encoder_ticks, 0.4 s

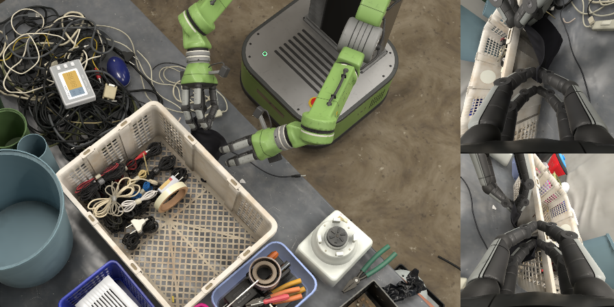R joints -22 3 48 57 52 -61 14, 653 156 157, 56 72 -41, 66 -9 74, 0, tips 18 -5 147, 18 5 148, -18 4 148, -18 -8 150. L joints 24 -6 58 55 77 -95 3, 641 247 108, 64 -52 -57, -73 -16 -67, 0, tips 19 4 148, 18 -8 148, -18 -5 148, -18 5 148. Torso joints 507. Camera 1145 805 1795, -28 -30 -91, -75 66 1
1799,2081,2597,2702,2638,1359,2213,0,18,-5,147,18,5,148,-18,4,148,-18,-8,150,2323,1976,2705,2678,2924,970,2086,0,19,4,148,18,-8,148,-18,-5,148,-18,5,148,507

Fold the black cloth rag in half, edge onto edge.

1806,2071,2595,2708,2646,1360,2202,0,18,11,139,18,-21,134,-18,-20,135,-18,21,134,2318,1972,2702,2681,2919,978,2083,0,18,-14,139,18,17,135,-18,18,135,-18,-18,135,507
